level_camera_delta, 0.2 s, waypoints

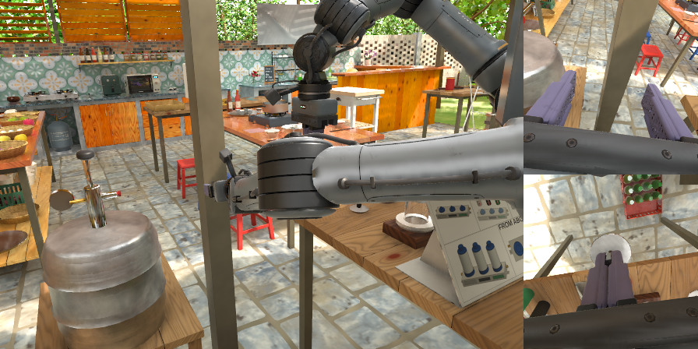R 100 210 737, -1 100 0, -46 0 89, 5. L -118 342 934, -37 26 89, 92 0 38, 78. Base. Camera 1354, -1 32 95, 100 3 0

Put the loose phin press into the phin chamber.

R501500500500500500495 L501500500500500500500 B493485446
